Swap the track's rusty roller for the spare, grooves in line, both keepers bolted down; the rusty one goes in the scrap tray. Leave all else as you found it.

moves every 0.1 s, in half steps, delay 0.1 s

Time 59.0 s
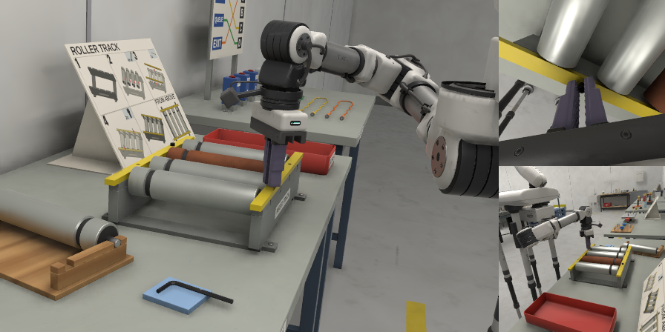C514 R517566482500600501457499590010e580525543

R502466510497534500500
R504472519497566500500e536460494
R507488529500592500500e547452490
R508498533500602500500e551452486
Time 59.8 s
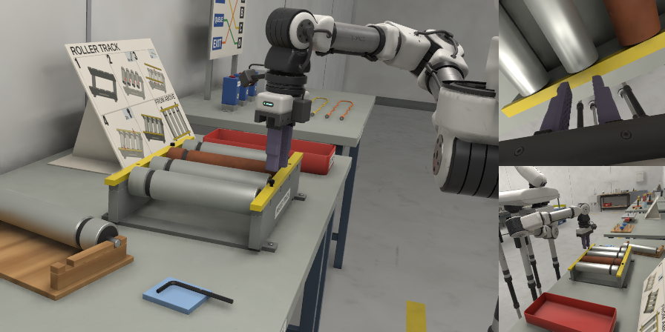C514 R519561491500600500556500583027e595511539

R508500533500604500500e529498496
R507500532500606500500e524506499
R507504529500602500500e525498495
R506518524500580500500e517518504
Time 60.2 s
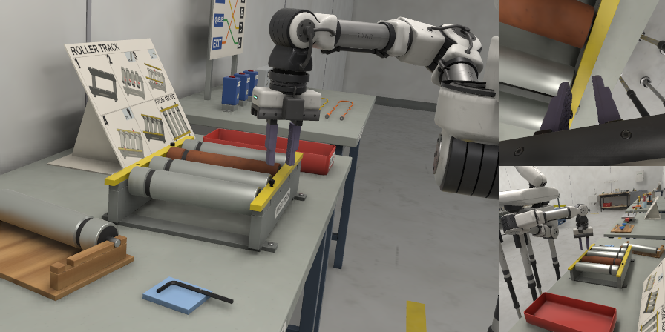C514 R521561498500600500598500520027e601509538

R504530517500556500500e509524508
R502534507500530500500e504522508
R500528503
R500516500
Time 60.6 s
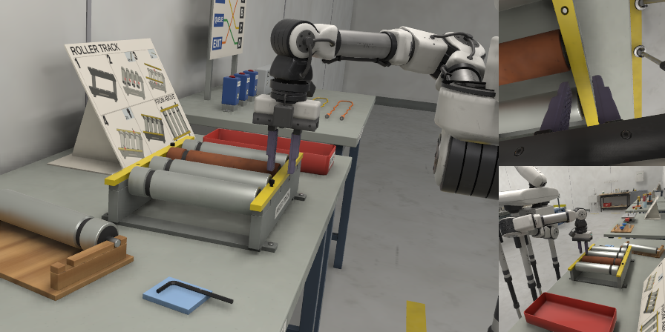C514 R522567501500600499597500475027e604512539

hold
hold
hold
R500498500500498500473
hold
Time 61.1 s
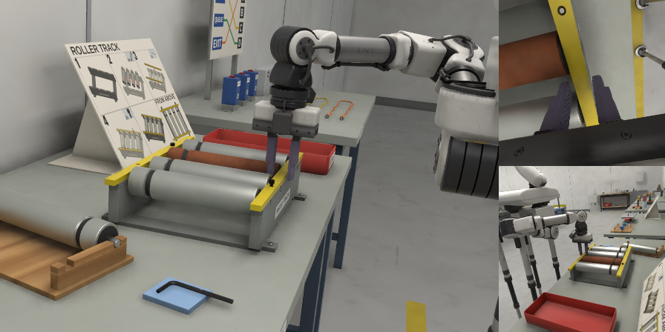C514 R522569501500600500597500475027e604513539

hold
hold
R500500500
hold
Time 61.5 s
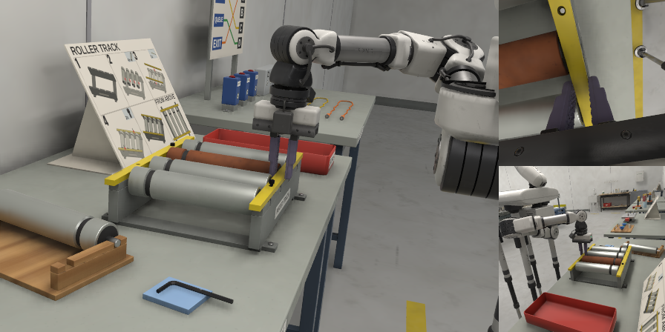C514 R522568501500600500597500476017e604513539

hold
R502482501502500501500
R507468504
R530468517
R554478535
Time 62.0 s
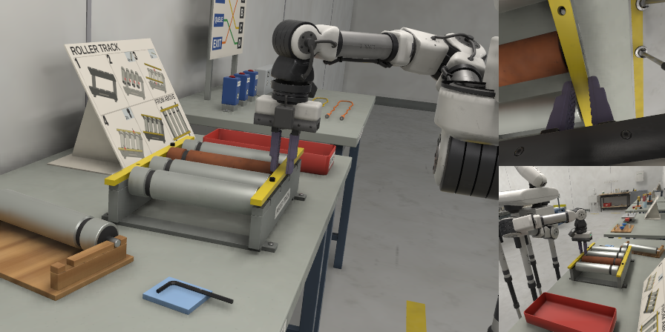C514 R522565502500600500597501476017e605512539

R573492546
R579508549
R555542534
R525574516
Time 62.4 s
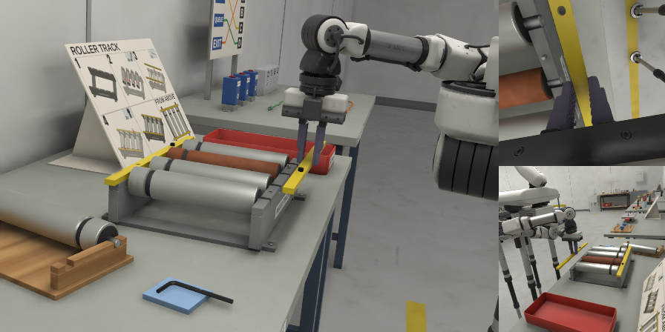C514 R536563510499600500597501476017e623517535

R506584505
R502574501
R501560498
R500548500
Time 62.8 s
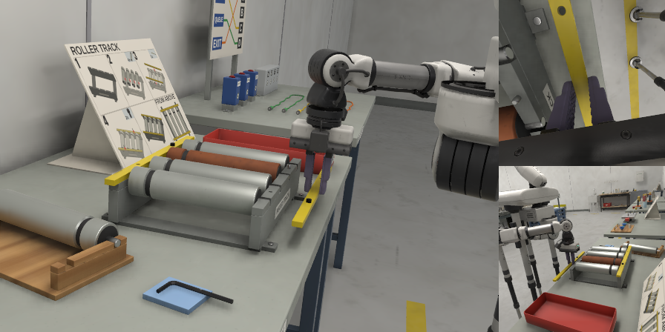C514 R540579513500600500597500476017e627526535

R500534500
R500524500
hold
R500504500
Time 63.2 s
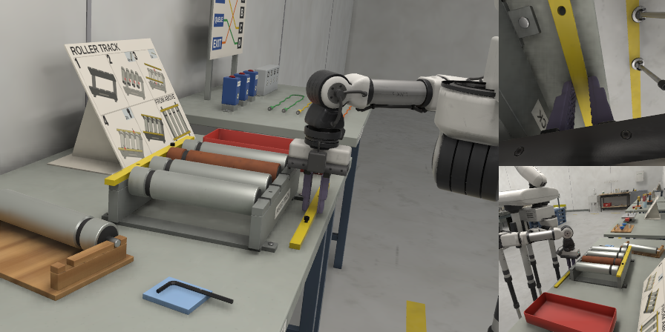C514 R540588512499600500597501476018e627530536

hold
hold
R500500500
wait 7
R500500500500500500514
R500500500500500500511
hold
hold
hold
hold
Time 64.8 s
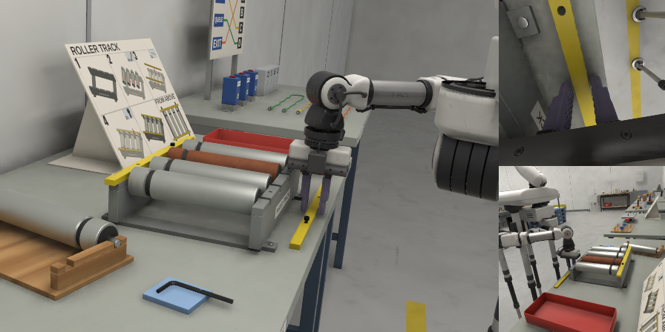C514 R540588512499600500597501476028e627530535

R500496500
R500476500501500498500
R500452500
R500428500498500499500
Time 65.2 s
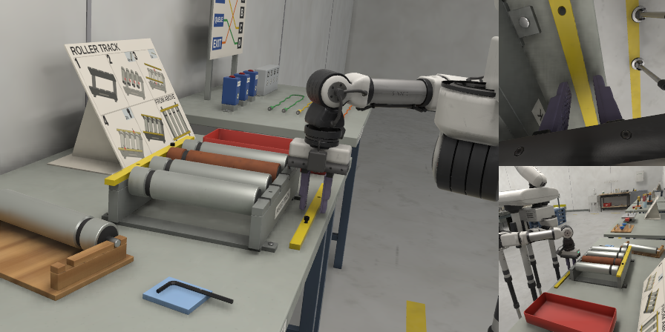C514 R540585512500600501597500476028e627529535

R497410500498504499500
R489394504500516500500
R476394506500534500500
R456426512500566500500
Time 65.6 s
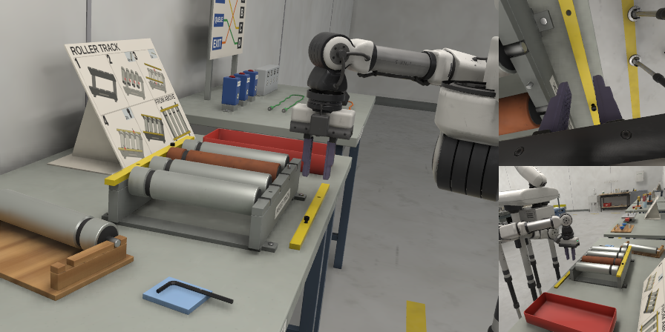C514 R539567513500600501596500471028e626519534

R438466518500592500500
R431490520500604500500e437462507
R431498520502606501500e432498521
R429500521502608501500e432504521
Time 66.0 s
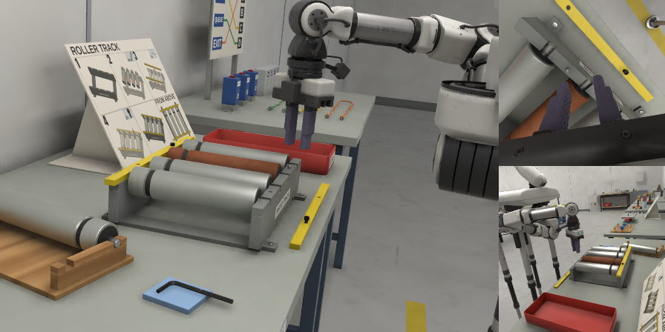C514 R527557516501600500563500422028e615507534

R429500521502608501500e435500515
R431500520502606501500e433506514
R432502521502606501500e437502509
R432502521502606501500e437502507
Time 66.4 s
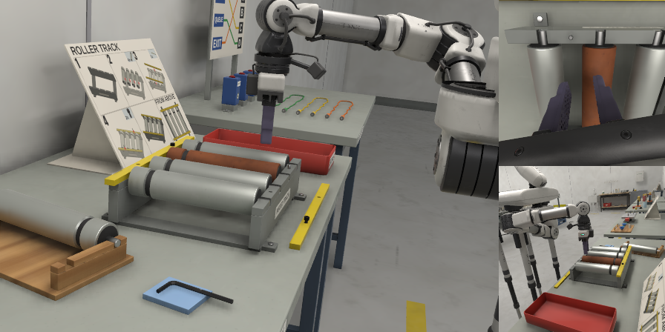C514 R512557520501600500489500401028e600508538

R431500520503606503500e436502504
R431500520503606503500e438498500
R432500521500608503500e436504498
R431500520500608503500e437498494
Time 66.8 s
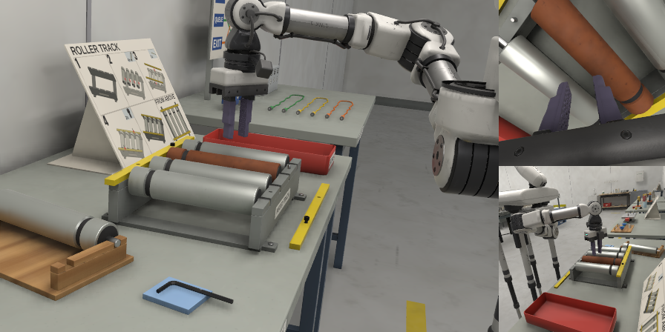C514 R496557525501600500416501446028e583508538

R429500521502606501500e437496491
R432498521502606501500e436506493
R432500521502606501500e437506488
R431502520502606501500
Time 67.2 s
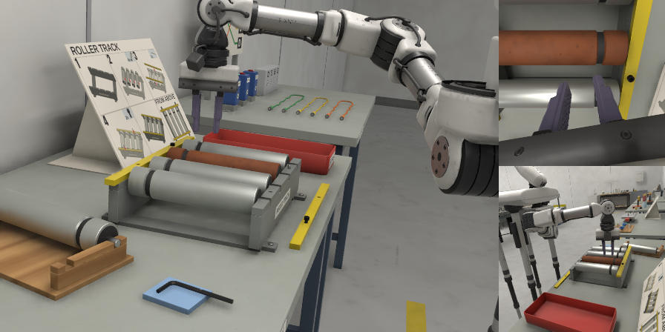C514 R483557529501600500401501512028e572508537

R434504520502602501500
R443514517500590503500
R457524513502570501500
R475532508502540501500
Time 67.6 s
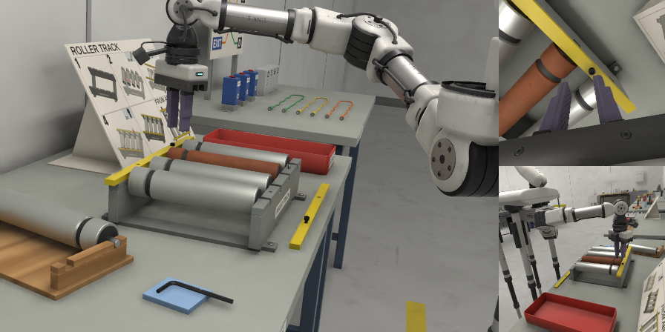C514 R469558533501600500435501576028e559507533

R489530504502516501500
R499518502
hold
hold
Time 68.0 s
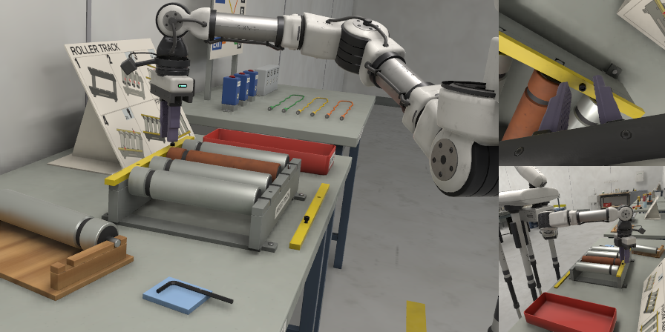C514 R466564535501600500450500587028e556509533

R500500500500500500490
R502500501499502502500
R506502502499504502500
R509504502499504502500
